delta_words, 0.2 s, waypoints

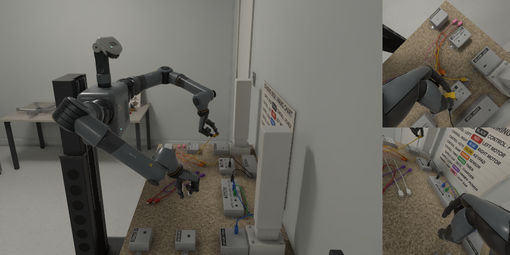R -20 663 1066, -2 100 6, 87 -2 49, 15, tips 17 25 124, 25 68 125, 6 43 75, -13 40 66. L 127 609 1594, 74 67 -6, 65 -74 -16, 3, tips 18 -32 124, 25 -59 125, 6 -45 63, -14 -43 57. Base. Camera 808, 0 34 94, 100 0 0

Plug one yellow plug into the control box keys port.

R right 0 close 1t500500500i500500500m500500499r500500500 L up 23 near 18 tipnear 6 ccw 1 tipright 3 close 3t502490497i499509497m500500500r500500500
